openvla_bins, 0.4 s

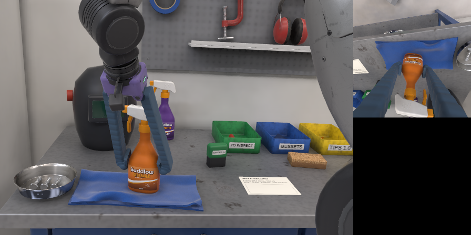R -83 112 848, 6 66 75, -98 -10 16, 78. Camera 435, 5 -96 -28

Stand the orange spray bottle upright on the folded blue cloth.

128 124 127 128 128 128 92
